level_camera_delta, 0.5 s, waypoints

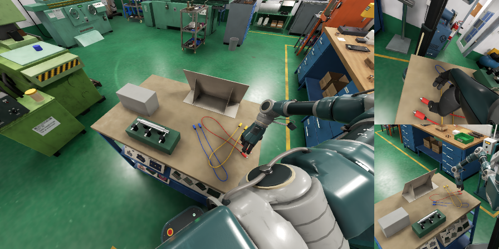R 325 591 299, 10 99 -12, -78 0 -63, 37, tips 15 20 124, 24 72 126, 6 72 125, -10 40 66, -22 39 60. Base. Head -30 52. Camera 687, 0 79 61, 100 0 0

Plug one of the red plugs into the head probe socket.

R503529498501501502491t500505500i500495500m500496500r500500500l500500500 B500500500 E501500
